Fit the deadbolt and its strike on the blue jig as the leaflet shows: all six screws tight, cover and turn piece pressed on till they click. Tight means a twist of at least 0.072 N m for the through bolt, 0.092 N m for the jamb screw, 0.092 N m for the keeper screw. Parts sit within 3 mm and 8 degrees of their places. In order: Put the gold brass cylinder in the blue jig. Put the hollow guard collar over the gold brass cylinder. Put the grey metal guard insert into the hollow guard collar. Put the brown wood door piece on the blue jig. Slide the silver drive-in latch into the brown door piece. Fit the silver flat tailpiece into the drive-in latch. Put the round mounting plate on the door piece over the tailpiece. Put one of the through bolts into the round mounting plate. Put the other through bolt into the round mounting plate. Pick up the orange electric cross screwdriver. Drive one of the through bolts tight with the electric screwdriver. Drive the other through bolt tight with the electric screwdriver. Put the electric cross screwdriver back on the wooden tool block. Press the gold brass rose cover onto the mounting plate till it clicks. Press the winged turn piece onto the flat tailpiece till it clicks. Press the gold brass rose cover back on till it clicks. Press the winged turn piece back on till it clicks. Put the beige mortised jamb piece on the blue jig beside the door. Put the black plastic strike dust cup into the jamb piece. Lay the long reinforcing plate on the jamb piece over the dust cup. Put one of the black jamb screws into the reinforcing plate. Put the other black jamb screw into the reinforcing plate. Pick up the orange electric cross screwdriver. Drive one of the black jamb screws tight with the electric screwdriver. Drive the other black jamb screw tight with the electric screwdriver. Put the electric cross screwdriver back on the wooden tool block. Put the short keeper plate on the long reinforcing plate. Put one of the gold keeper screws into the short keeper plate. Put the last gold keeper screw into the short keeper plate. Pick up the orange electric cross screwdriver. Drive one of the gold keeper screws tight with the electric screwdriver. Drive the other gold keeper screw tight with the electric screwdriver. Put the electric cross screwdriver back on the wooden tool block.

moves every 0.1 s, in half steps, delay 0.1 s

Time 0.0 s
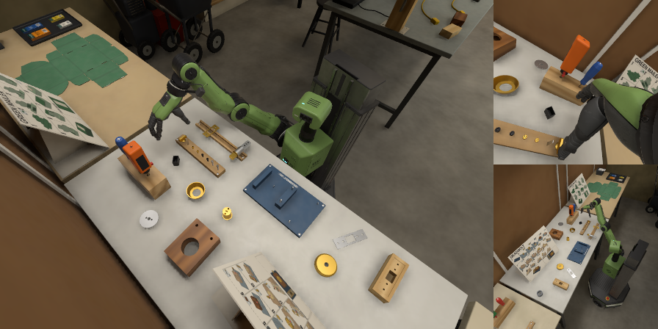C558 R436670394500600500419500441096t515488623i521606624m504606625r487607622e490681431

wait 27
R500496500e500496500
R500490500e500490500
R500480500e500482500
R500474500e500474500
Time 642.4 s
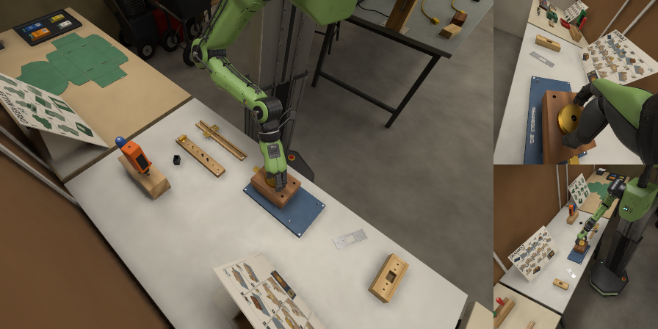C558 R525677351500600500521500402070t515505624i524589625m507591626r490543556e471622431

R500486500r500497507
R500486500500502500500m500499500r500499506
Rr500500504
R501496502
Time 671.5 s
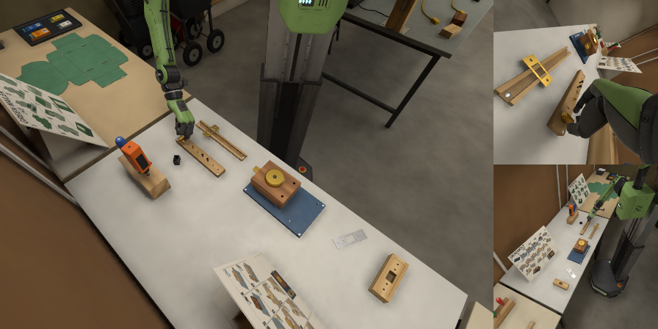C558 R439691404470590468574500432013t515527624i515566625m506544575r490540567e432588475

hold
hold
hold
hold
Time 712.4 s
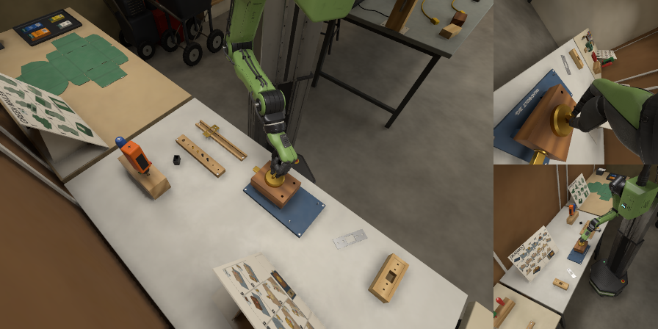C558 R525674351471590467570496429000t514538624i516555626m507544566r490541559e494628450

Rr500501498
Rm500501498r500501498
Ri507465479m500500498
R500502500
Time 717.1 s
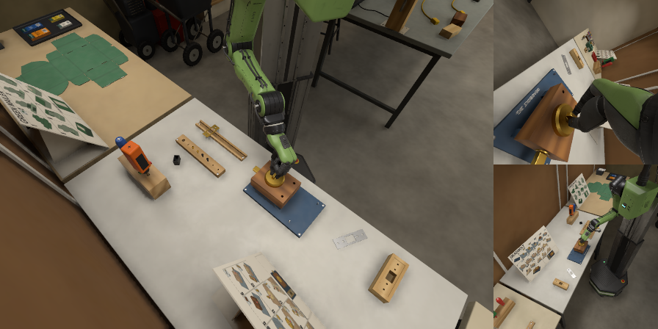C558 R525675351471590466570496429000t515536625i516555626m507545564r490542557e494628450

hold
R500500500r500500501
Rm500500501
R502500499t503508498
R502498499
hold
R500496500
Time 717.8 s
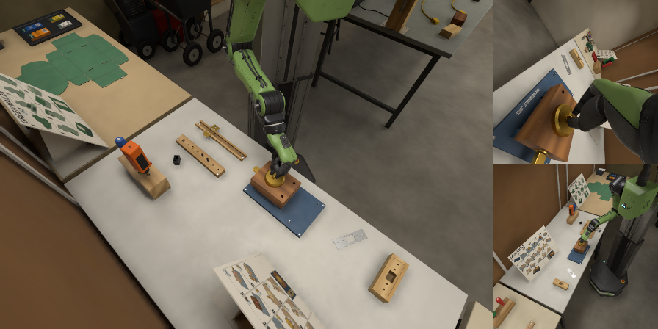C558 R525675351471590467570496429000t515536625i516555626m507545566r490542558e494628450

hold
R500496500
R500494500
hold
Rt501508497
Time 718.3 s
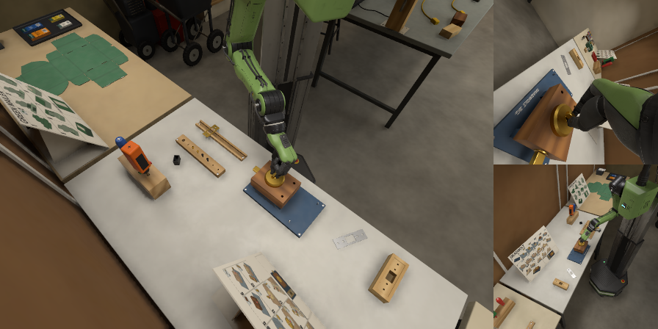C558 R525674351471590467570496429000t517536625i516555626m507545566r490542558e494628450

hold
hold
hold
Rt499508498
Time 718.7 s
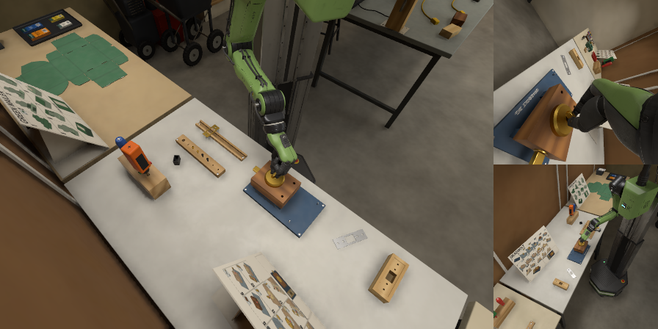C558 R525674351471590467570496429000t517536625i516555626m507545566r490542558e494628450

hold
hold
hold
hold
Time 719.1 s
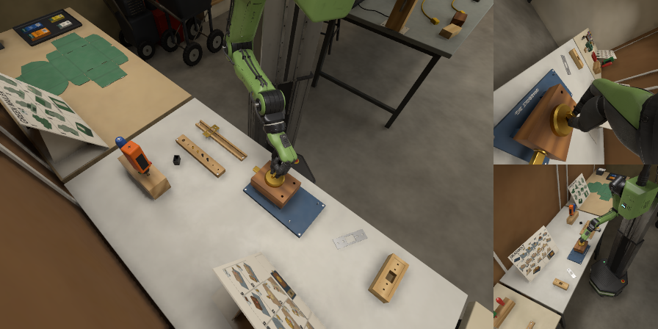C558 R525674351471590467570496429000t516537625i516555626m507545566r490542558e494628450

R501502502498498501500
R501502502499496503500
R501504502499496503500
R500504500499496503500
R500504500497496503500
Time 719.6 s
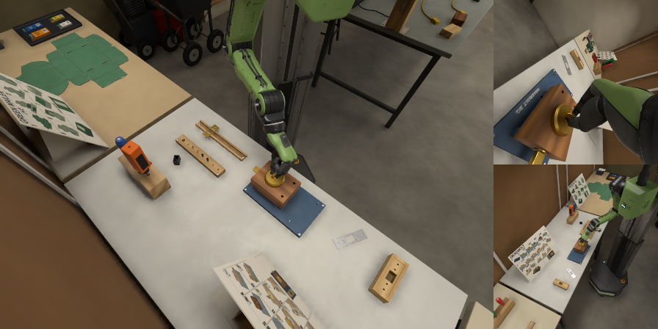C558 R525674351470589465572496430000t516537625i516555626m507545566r490542558e494628451

R501504502497496503500
R501504502497496503500
R501502502497496503500
R501500502
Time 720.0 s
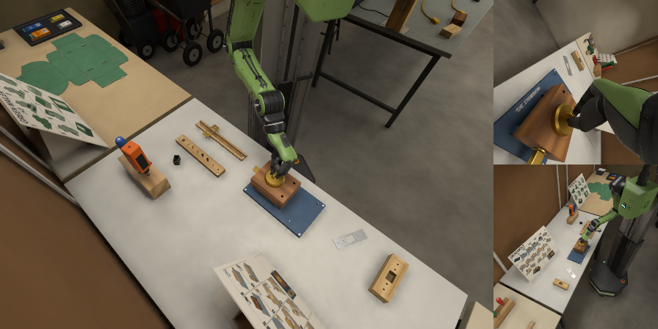C558 R525675351470587462574496433000t516537625i516555626m507545566r490542558e494628452

R500498500
R500496500
R500494500
R500492500
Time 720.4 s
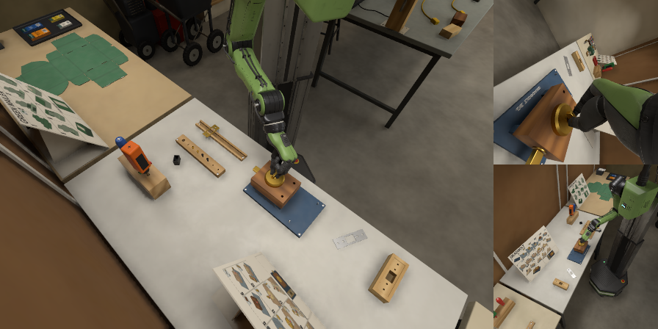C558 R525674351469587461574496433000t516537625i516555626m507545566r490542558e494627452

R501492497
R501492497
R500494500
R500494500
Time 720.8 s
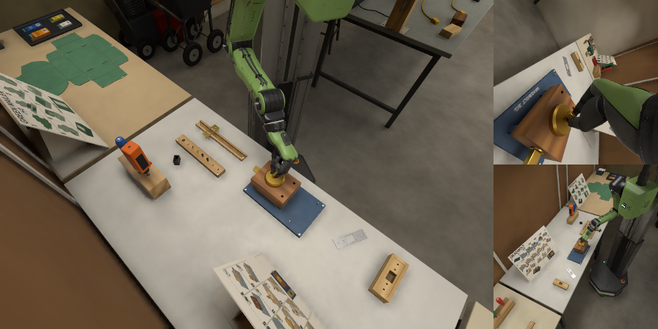C558 R525673351469587461574496433000t516537625i516555626m507545566r490542558e494628452

R500496500t499507498i501492497
R500496500
hold
hold
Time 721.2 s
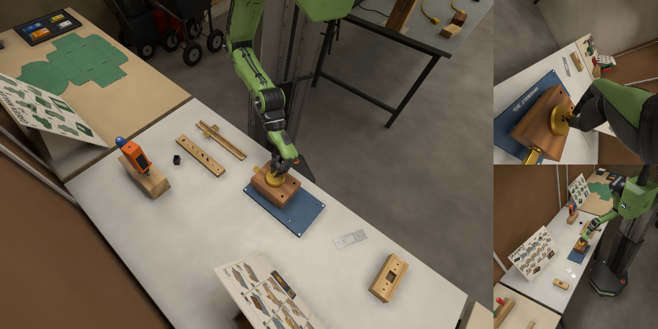C558 R525672351469587461574496433000t515537625i516555626m507545566r490542558e494628452

hold
hold
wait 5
R500500500501502497500
R500500500501504496500
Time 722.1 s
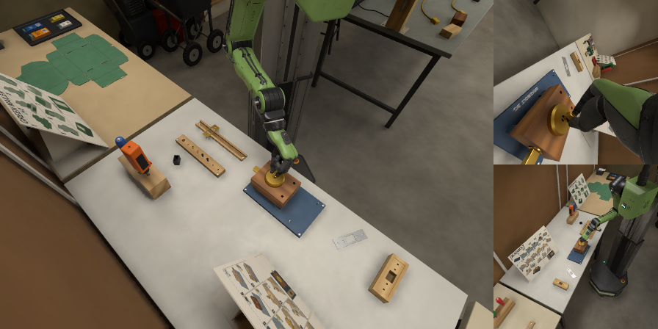C558 R525672351469587461574496433000t515537625i516555626m507545566r490542558e494627452

R499502498502508493500
R499502498501510491500
R499502498501510491500
R499502503502508493500
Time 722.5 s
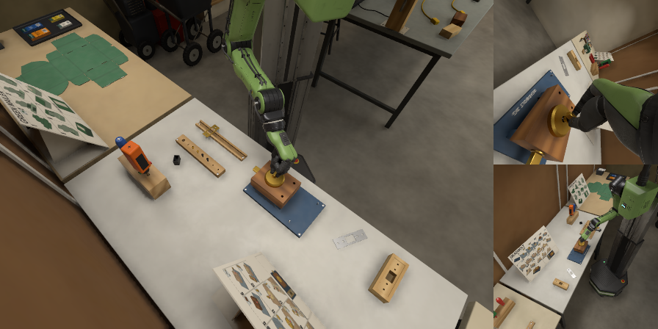C558 R525672351472589464570493429000t515537625i516555626m507545566r490542558e493628451

R499500503501504496500
R500500500
hold
hold
hold
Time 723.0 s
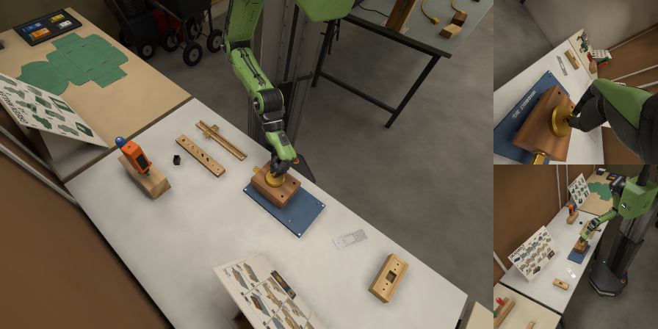C558 R525673351474590465568492427000t515537625i516555626m507545566r490542558e492627452

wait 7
R498502501502502499500
hold
R500504500501502497500
R502504499
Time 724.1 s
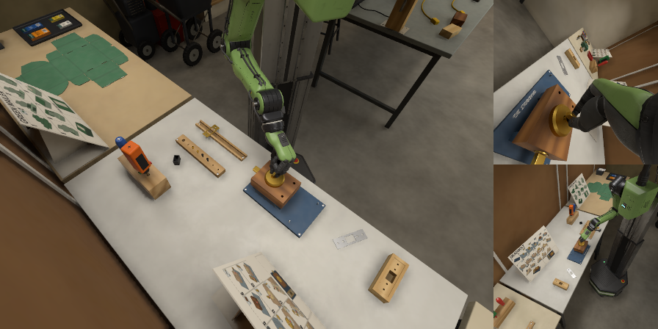C558 R524673351474590466567492427000t514537625i516555626m507545566r490542558e492627451

R500506500501502497500
R500506500
R498508501502502499500
R498508501502502499500t502507498
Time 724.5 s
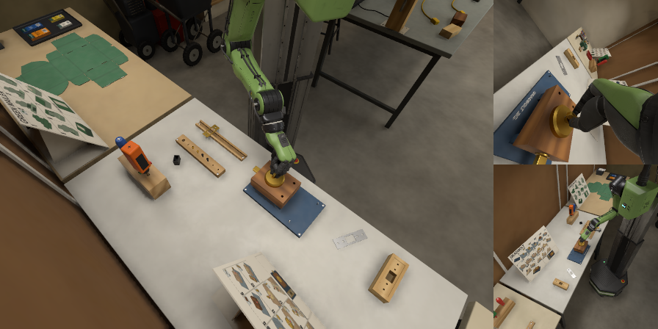C558 R525674351475591467566491426000t513537625i516556626m507545566r490542558e492627451

R498510501504502499500
hold
hold
hold
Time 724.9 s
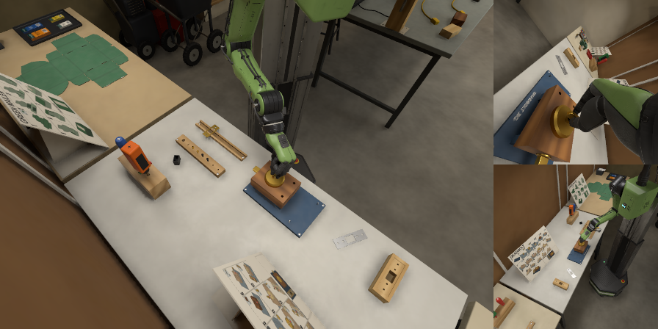C558 R525674351475591468565491425000t513538624i516556626m507545566r490542558e492628451

R498506501500500500500
hold
hold
Rt503506498
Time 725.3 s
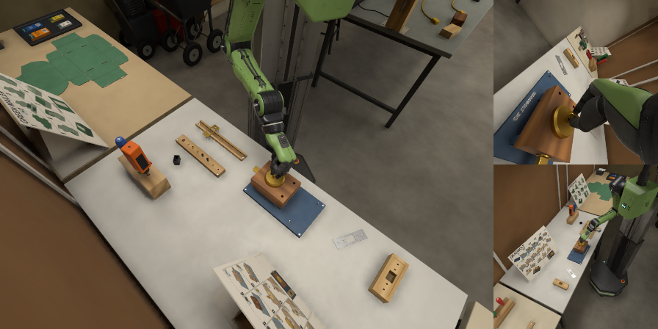C558 R525674351475591468565491425000t513538624i516556626m507545566r490542558e492628451

hold
hold
R499504503
hold
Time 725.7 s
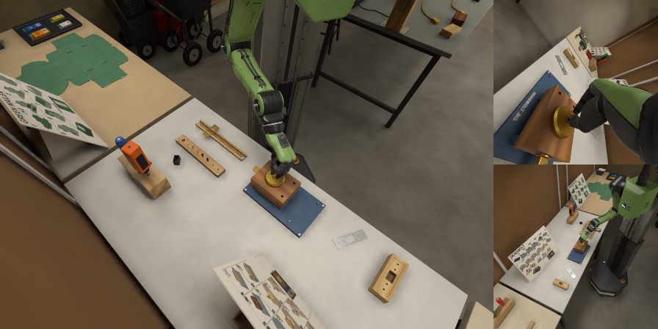C558 R525674351475591468565491425000t514538624i516556626m507545566r490542558e492628451

R499502503
R498500501
R498498501
R498496501
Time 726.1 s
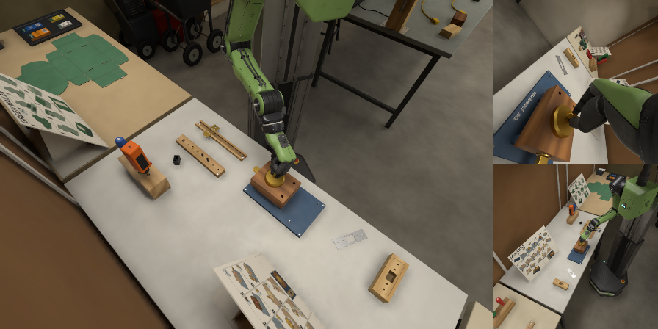C558 R525674351475591468565491425000t514537624i516556626m507545566r490542558e492628451

R500494500
hold
R502496499
hold
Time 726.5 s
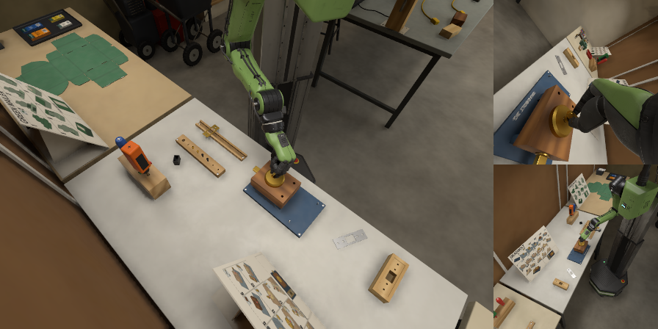C558 R525673351475591468565491425000t515537624i516556626m507545566r490542558e492628451

hold
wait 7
R500500500499498503500
R500502500499496503500
R501502502497496503500
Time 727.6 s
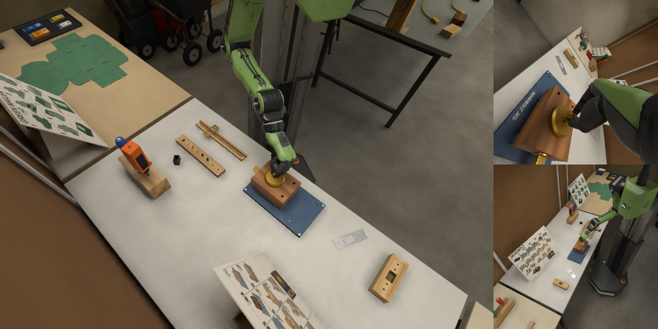C558 R525673351474591467566492426000t515537624i516556626m507545566r490542558e492628451

R501500502497496503500
hold
hold
hold
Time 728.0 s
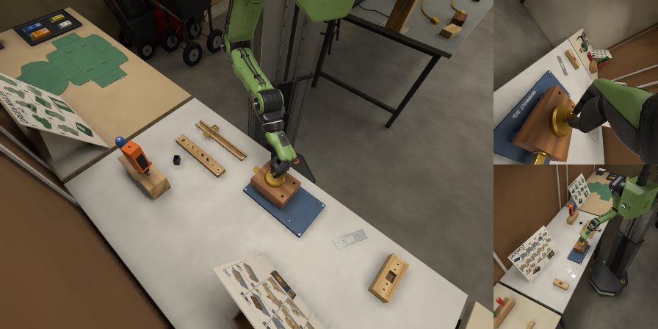C558 R525673351474590465568492427000t515537624i516556626m507545566r490542558e492627451

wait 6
R502500499
hold
R502502499
R500504500
hold
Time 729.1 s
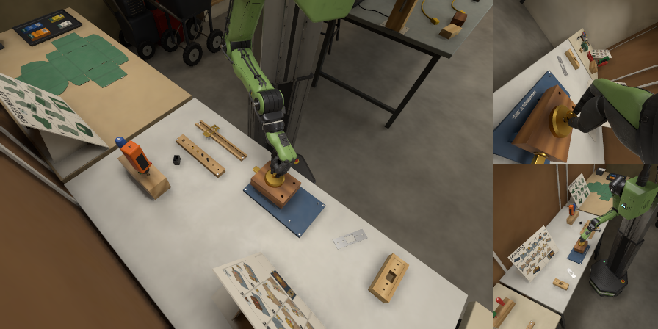C558 R525673351474590465568492427000t515537624i516556626m507545566r490542558e493627451

R500504500
hold
R500502500
hold
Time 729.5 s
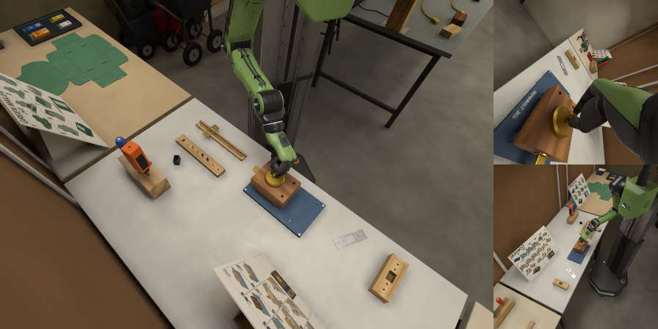C558 R525674351474590465568491427000t515537624i516555626m507545566r490542558e493627451

hold
hold
hold
hold
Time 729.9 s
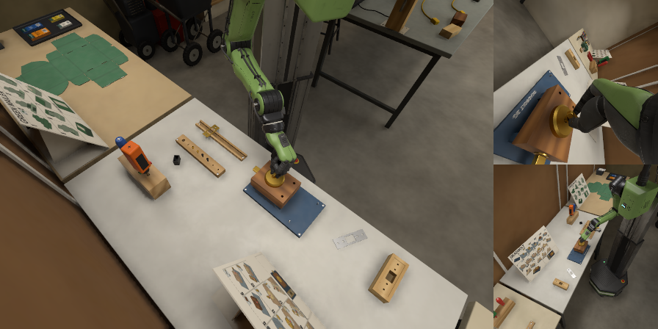C558 R525674351474590465568491427000t515537624i516555626m507545566r490542558e493627451

hold
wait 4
R498502501
hold
hold
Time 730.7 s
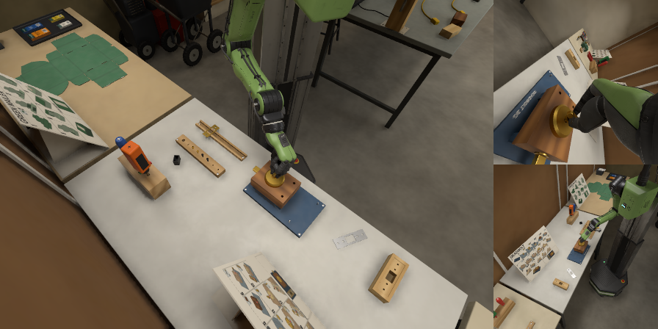C558 R525674351474590465568492427000t515537624i516555626m507545566r490542558e492627451

hold
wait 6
Rt500507498
R502500499
hold
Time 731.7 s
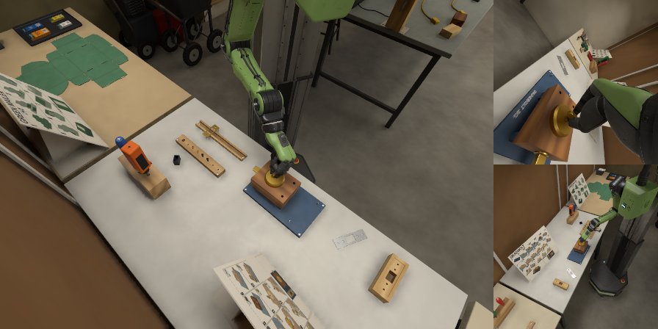C558 R525674351474590465568492427000t515537624i516555626m507545566r490542558e492627451

hold
hold
R500500500
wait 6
R498500501
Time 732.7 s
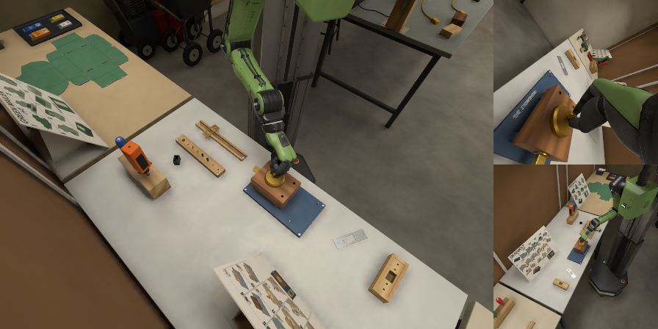C558 R525674351474590465568492427000t515537624i516555626m507545566r490542558e493627451

hold
hold
hold
hold
hold
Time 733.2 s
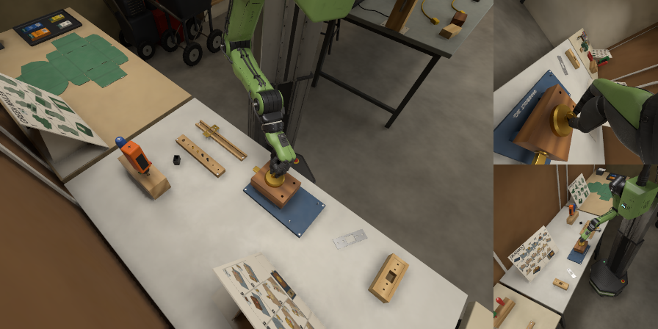C558 R524674351474590465568492427000t515537624i516555626m507545566r490542558e492627451

hold
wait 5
R500500500
R500502500
hold
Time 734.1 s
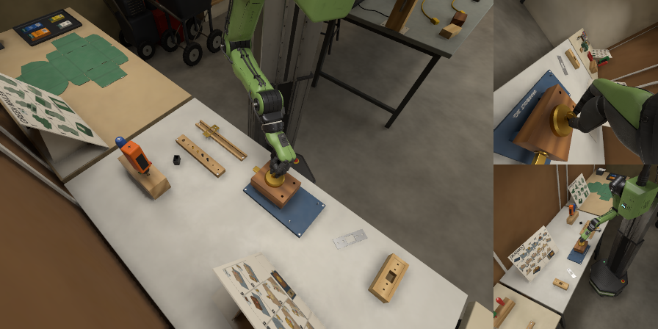C558 R524674351474590465568492427000t515537624i516555626m507545566r490542558e492627451

hold
hold
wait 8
R500502500
R500504500
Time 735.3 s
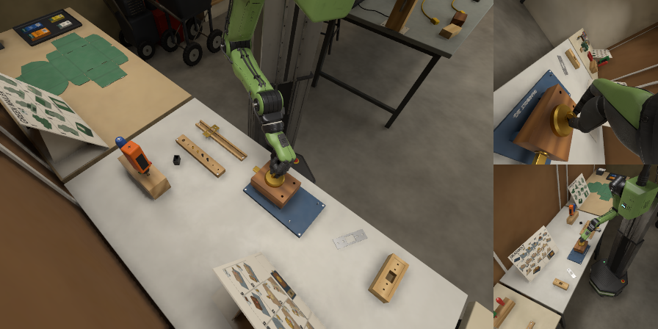C558 R524674351474590465568492427000t515537624i516555626m507545566r490542558e492627451

hold
R502502499
R502502499
R500504500
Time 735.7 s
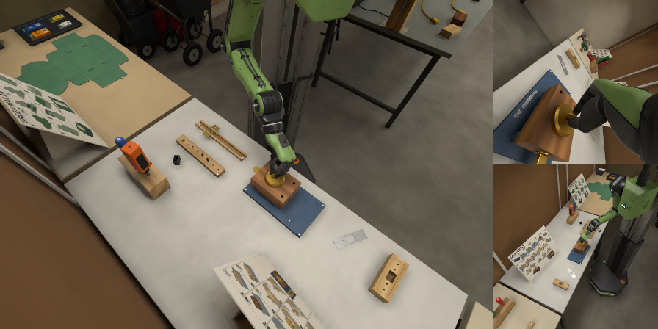C558 R525675351474590465568492427000t515537624i516555626m507545566r490542558e493627451

R500504500
hold
R500502500
hold
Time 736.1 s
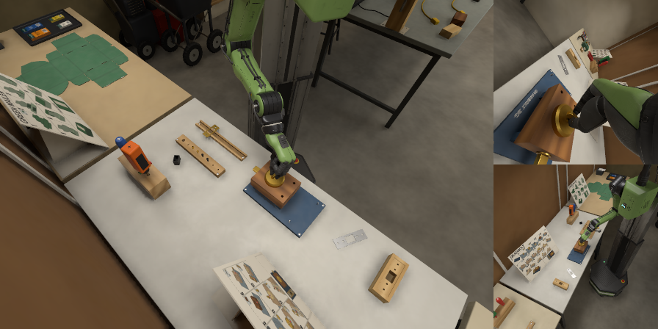C558 R525675351474590465568492427000t514537624i516555626m507545566r490542558e493627451

R500502500
hold
hold
hold
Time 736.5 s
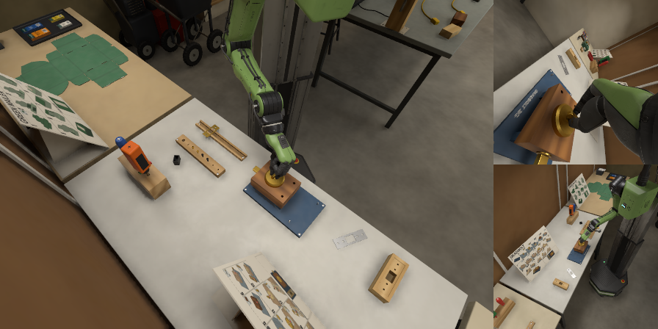C558 R525675351474590465568492427000t514537624i516555626m507545566r490542558e493627451

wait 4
Rt501505499i501494498
R500498500t500502500i500498500
Rt500499500i500501500
Rt500498500i500502500
Rt500497499i500503499
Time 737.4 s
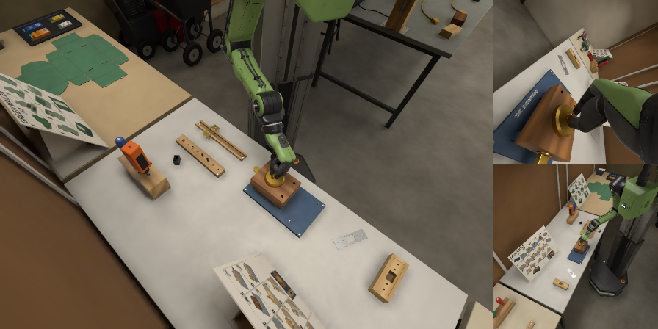C558 R525675351474590465568492427000t514535625i516556626m507545566r490542558e493627451

Rt500496500i499504500
Rt500491500i499511500m500499503r500499503
Rt500493500i499509500m500498504r500499505
Rt501496500m500500503r500499505
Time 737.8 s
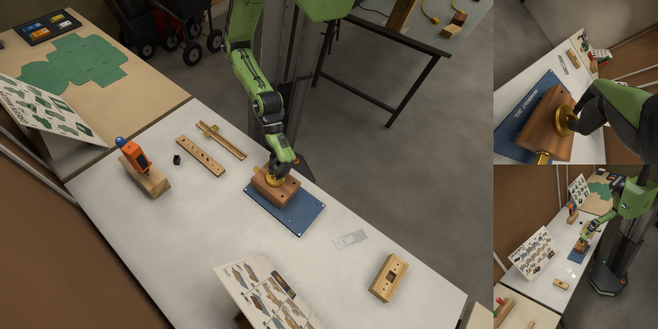C558 R524675351474590465568492427007t514530625i515561626m507544567r490542559e492627451

Rm500500502r500499504
Rm500500502r500499503
hold
Rm499500502
Rm499500502
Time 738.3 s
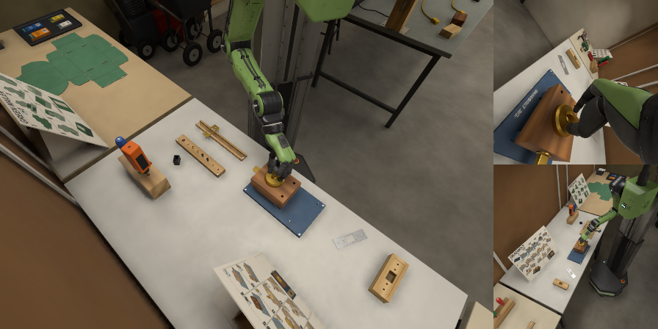C558 R525675351474590465568492427014t515526625i515568626m506543572r490540566e492627451

Rm500500502
R500494500m500500502
R500484500
R500480500502502499500
R500480500503504497500
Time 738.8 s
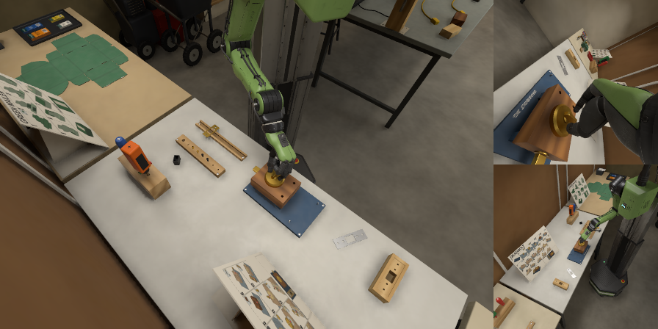C558 R524673351474590466568492427014t515526625i515568626m506543574r490540566e492627451

R500484500505508494500
R500490500505510490500
R499494498505512490500
R499496496505514490500
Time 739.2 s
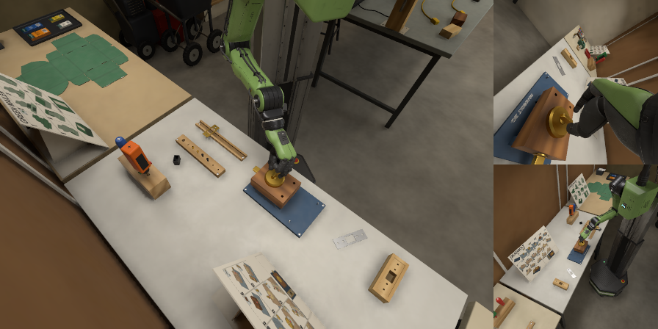C558 R525670351477592470563491423014t515526625i515568626m506543574r490540566e491627451

R499496496505514488500
R499496498505514488500
R499496498505514490500
R499496498505514490500
